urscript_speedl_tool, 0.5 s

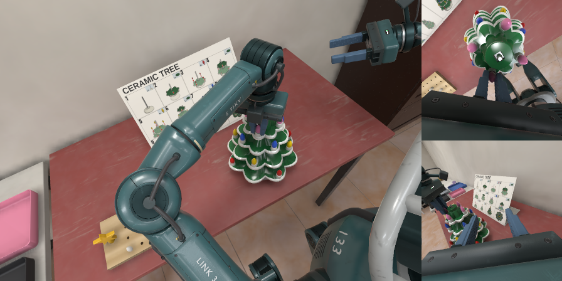R 274 407 528, -95 26 20, 20 0 98, 56. L 52 473 345, 0 100 0, 93 0 -38, 14. Base. Camera 1518, -12 82 56, 99 15 0

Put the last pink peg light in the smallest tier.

speedl(in_tool([0.000, 0.000, 0.000, 0.00, 0.00, 0.00]), a=5) # right
rq_move(126) # right
speedl(in_tool([0.000, 0.000, 0.006, 0.00, 0.00, 0.00]), a=5) # left
rq_move(188) # left
set_base([0.000, 0.000, 0.000])
